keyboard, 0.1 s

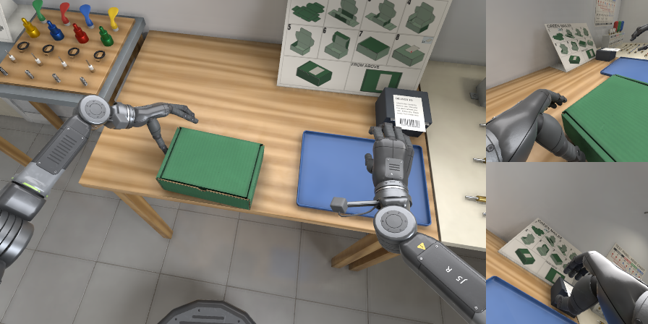R 291 590 349, 13 69 71, 11 -73 68, 45, tips 15 17 125, 21 77 125, 4 77 126, -12 78 121, -27 80 109. L -181 675 435, 50 83 -23, -60 14 -79, 96, tips 15 12 123, 21 -105 125, 4 -107 126, -13 -107 122, -28 -104 103. Base. Camera 1528, -1 89 46, 100 1 0

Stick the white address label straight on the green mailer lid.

R> d19 f7 w5 i1 L> x1
